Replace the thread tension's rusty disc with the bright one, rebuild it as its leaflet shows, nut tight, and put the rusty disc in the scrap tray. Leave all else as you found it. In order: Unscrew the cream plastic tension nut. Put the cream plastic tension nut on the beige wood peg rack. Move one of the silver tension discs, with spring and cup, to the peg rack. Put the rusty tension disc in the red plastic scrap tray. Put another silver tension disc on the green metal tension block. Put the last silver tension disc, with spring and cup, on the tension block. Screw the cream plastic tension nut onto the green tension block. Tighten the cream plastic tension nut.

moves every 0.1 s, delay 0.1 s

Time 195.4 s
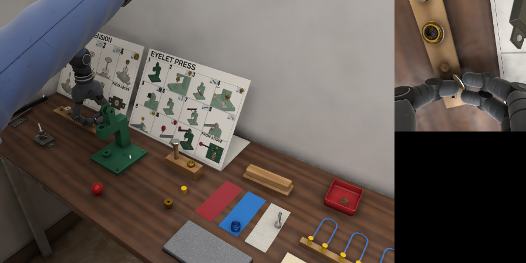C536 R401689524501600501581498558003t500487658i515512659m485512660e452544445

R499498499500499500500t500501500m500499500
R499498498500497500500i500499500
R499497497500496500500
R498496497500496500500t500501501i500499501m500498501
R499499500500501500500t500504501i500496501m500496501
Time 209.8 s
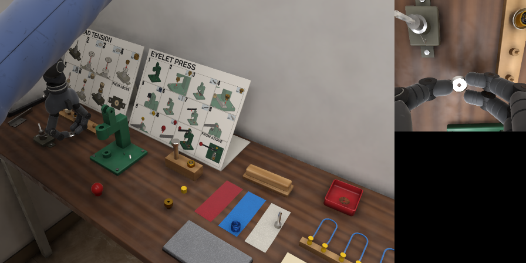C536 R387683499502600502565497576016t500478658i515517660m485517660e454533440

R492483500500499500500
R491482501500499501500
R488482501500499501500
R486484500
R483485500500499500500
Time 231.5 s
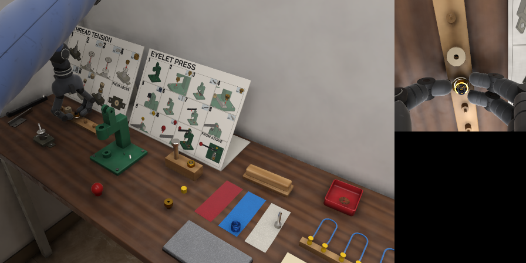C536 R381688533503600502575497566024t500476659i515523660m485523660e434545453

hold
hold
hold
Rt500505500i500495500m500495500
hold
Rt500505500i500495500m500495500
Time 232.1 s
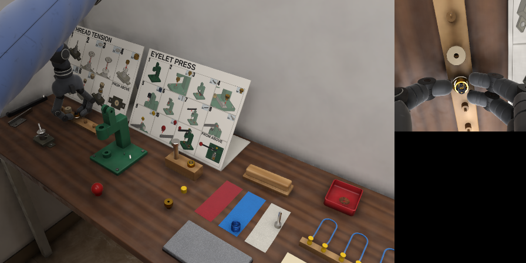C536 R381688532503600502575497566020t500478659i515521660m485521660e435545453

Rt500503500i500495500m500495500
Rt500498500i500499500m500495500
Rt500500499i500499499m500499499
hold
Rt500503499i500498499m500499499
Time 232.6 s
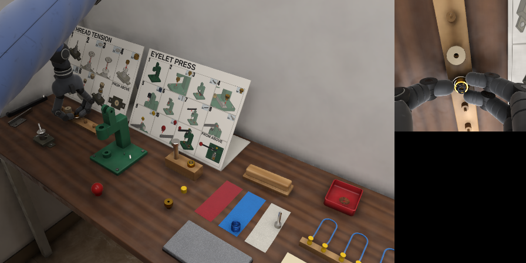C536 R381688533503600502575497566015t500479658i515517660m485517660e435545453

hold
hold
hold
Rt500501500
hold
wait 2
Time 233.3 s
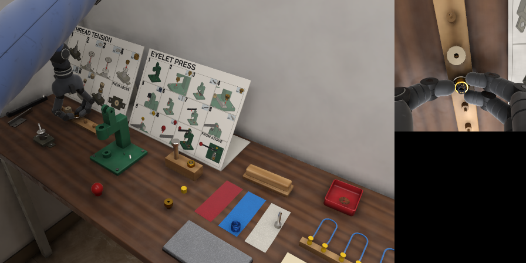C536 R381688532503600502575497566014t500480658i515517660m485517660e435545453

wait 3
R500498500
R500497500
R500496499
R500494498
R500493499
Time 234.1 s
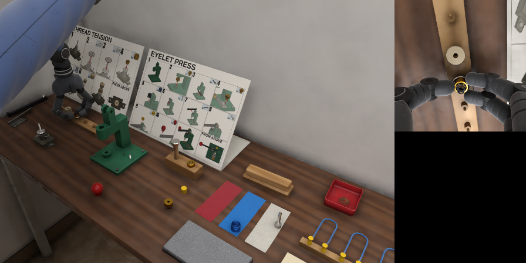C536 R381687533503600502575497566014t500480659i515517660m485517660e435545453

R500492499
R499492499
R499492499
hold
hold
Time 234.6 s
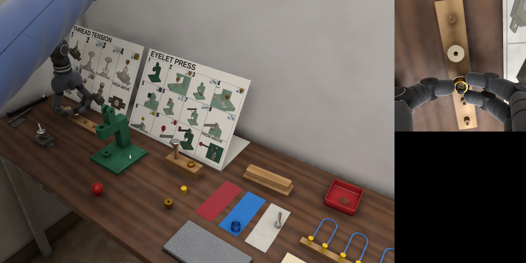C536 R381684532503600502575497566014t500480659i515517660m485517660e435543452

hold
R499494499499499500500
R499489498
R498486497500498501500
R498486496500498501500
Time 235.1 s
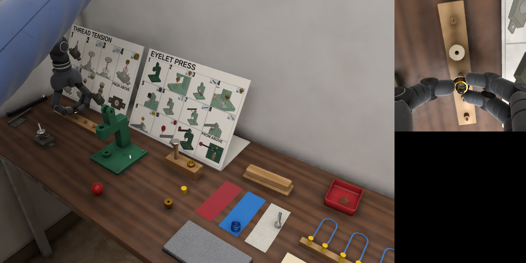C536 R381681532502600501575498567014t500480659i515517660m485517660e435541452

R497486495500498501500
R496487493499498500500
R494487491499498500500
R492487490499498501500t500502499i500499500m500498499
R491488488499498501500
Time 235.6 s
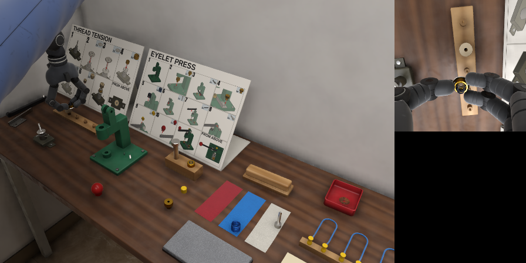C536 R379674529501600501572499570014t500480659i515517660m485517660e436536449

R491489486499498500500
R490490485499497500500
R490490485499497501500
R490491484499497501500
R490492484499498501500
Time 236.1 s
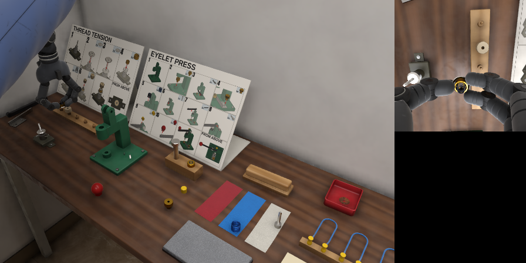C536 R374669522500600499568500573014t500480659i515517660m485517660e437531447

R489493484499498501500
R489493484499497501500
R489493484499497500500
R490495484499497500500
R490497484499498501500
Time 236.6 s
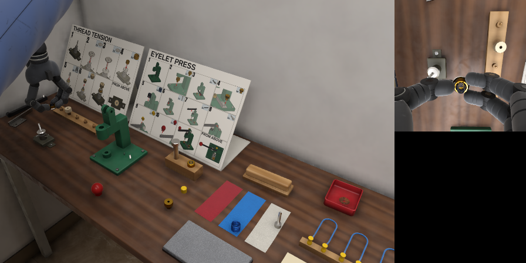C536 R369666513499600498565502576014t500480659i515517660m485517660e438527445

R490499484499498501500
R489500485499497501500
R489501485
R490502486499498501500
R491504487499498501500
